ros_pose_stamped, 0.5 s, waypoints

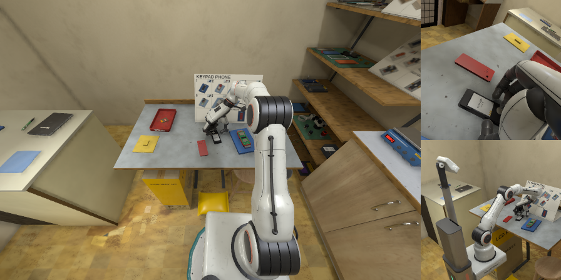R 620 155 11, -15 -5 -99, -28 96 0, 29, tips 23 32 155, 23 102 157, 9 62 105, -14 57 94, -30 55 84. Base. Head 3 49. Camera 20 161 650, 65 3 -76, 5 -100 0
pose: {position: {x: 0.6204, y: 0.1554, z: 0.0106}, orientation: {x: 0.141, y: -0.987, z: 0.013, w: 0.079}}
gripper: {position: 0.0287}
thumb: {thumb_x: 0.0232, thumb_y: 0.0317, thumb_z: 0.1548}
index: {index_x: 0.0231, index_y: 0.1016, index_z: 0.1567}
middle: {middle_x: 0.0092, middle_y: 0.0618, middle_z: 0.1051}
ring: {ring_x: -0.0138, ring_y: 0.0571, ring_z: 0.0937}
little: {little_x: -0.0304, little_y: 0.0552, little_z: 0.0840}
base: {forward: 0.0000, left: 0.0000, turn_left: 0.000}
head: {pan: 0.052, tilt: 0.856}

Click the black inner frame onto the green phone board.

pose: {position: {x: 0.6190, y: 0.1620, z: 0.0119}, orientation: {x: 0.150, y: -0.985, z: 0.014, w: 0.079}}
gripper: {position: 0.0285}
thumb: {thumb_x: 0.0227, thumb_y: 0.0316, thumb_z: 0.1548}
index: {index_x: 0.0231, index_y: 0.1017, index_z: 0.1566}
middle: {middle_x: 0.0092, middle_y: 0.0619, middle_z: 0.1045}
ring: {ring_x: -0.0139, ring_y: 0.0572, ring_z: 0.0935}
little: {little_x: -0.0301, little_y: 0.0553, little_z: 0.0832}
base: {forward: 0.0003, left: -0.0002, turn_left: 0.000}
